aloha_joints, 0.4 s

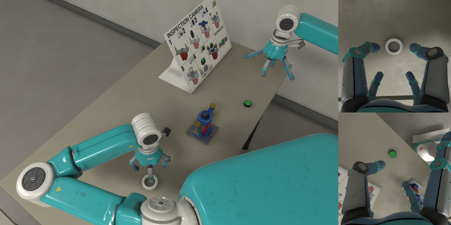R joints 86 61 -60 91 98 -103 -74, 499 -275 219, 0 0 -100, -55 84 0, 50, tips 0 -32 123, 93 0 111, 0 32 123, -95 0 110. L joints 57 68 -44 144 -88 100 -15, 286 251 113, 0 1 -100, -18 -98 -1, 74, tips 0 44 123, 44 0 123, 0 -44 123, -44 0 124. Torso joints 404. Camera -109 305 897, 60 -18 -78, -29 -96 0
[0.989, 1.193, -0.766, 2.510, -1.533, 1.753, -0.269, 0.59, 0.000, 0.044, 0.123, 0.044, 0.000, 0.123, 0.000, -0.044, 0.123, -0.044, 0.000, 0.124, 1.499, 1.073, -1.050, 1.587, 1.707, -1.791, -1.292, 0.40, 0.000, -0.032, 0.123, 0.093, 0.000, 0.111, 0.000, 0.032, 0.123, -0.095, 0.000, 0.110, 0.404]

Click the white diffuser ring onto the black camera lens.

[0.755, 1.016, -0.499, 2.509, -1.602, 2.001, -0.278, 0.59, 0.000, 0.044, 0.123, 0.044, 0.000, 0.123, 0.000, -0.044, 0.123, -0.044, 0.000, 0.124, 1.501, 1.073, -1.050, 1.586, 1.709, -1.794, -1.293, 0.40, 0.000, -0.031, 0.123, 0.096, 0.000, 0.109, 0.000, 0.032, 0.123, -0.097, 0.000, 0.108, 0.403]
